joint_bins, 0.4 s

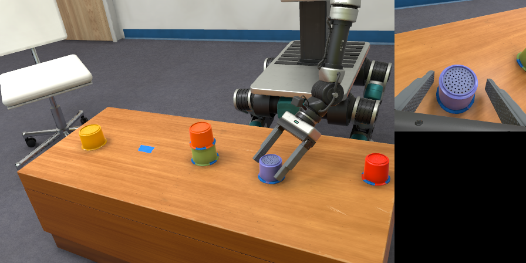R joints -32 97 -18 68 -94 31 -17, 654 38 421, 63 -47 -62, -59 -81 1, 102. Torso joints 55. Camera 1547 406 1118, -72 -48 -50, -48 87 -15

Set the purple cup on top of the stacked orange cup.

131 132 128 121 130 128 123 203 128
